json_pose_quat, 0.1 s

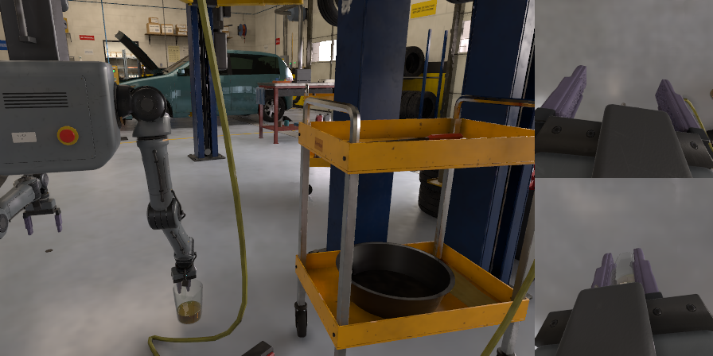R 339 -310 95, 31 6 -95, 19 -98 0, 26. L 445 208 387, 0 0 -100, 0 -100 0, 94. Base. Camera -1076 -296 982, 93 -26 -27, -27 -96 0
{"right": {"position": [0.339, -0.310, 0.095], "rotation": [0.015, -0.983, -0.093, -0.159], "gripper": 0.026}, "left": {"position": [0.445, 0.208, 0.387], "rotation": [0.000, 1.000, 0.000, 0.000], "gripper": 0.094}, "base": [0.000, 0.000, 0.000]}

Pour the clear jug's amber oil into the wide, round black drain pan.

{"right": {"position": [0.337, -0.312, 0.125], "rotation": [0.013, -0.985, -0.075, -0.155], "gripper": 0.000}, "left": {"position": [0.446, 0.209, 0.387]}}
